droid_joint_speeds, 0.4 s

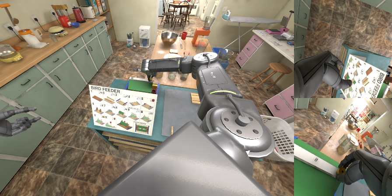R joints 81 55 -101 84 47 -73 100, 587 -404 171, 1 0 -100, 54 -84 1, 16, tips 13 23 105, 20 50 105, 5 54 106, -9 35 47, -18 35 43. L joints 117 66 -118 108 117 -59 135, 505 202 355, 22 -89 -40, 2 -41 91, 25, tips 13 -13 105, 13 -66 106, 6 -37 62, -8 -34 56, -18 -33 50. Torso joints 882. Base. Head -35 52. Camera 116 -43 686, 50 -35 -79, -57 -82 0

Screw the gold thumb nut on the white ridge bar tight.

[0.00, 0.00, 0.00, 0.01, 0.00, 0.00, 0.00, 0.72, -0.004, -0.041, 0.008, 0.003, 0.022, 0.005, 0.001, 0.030, 0.009, 0.000, 0.000, 0.000, 0.000, 0.000, 0.000, 0.00, 0.00, 0.00, 0.00, 0.00, 0.00, 0.00, 0.68, 0.000, 0.000, 0.000, 0.000, 0.000, 0.000, 0.000, 0.000, 0.000, 0.000, 0.000, 0.000, 0.000, 0.000, 0.000, 0.000, 0.000, 0.000, 0.000, 0.00, 0.00]
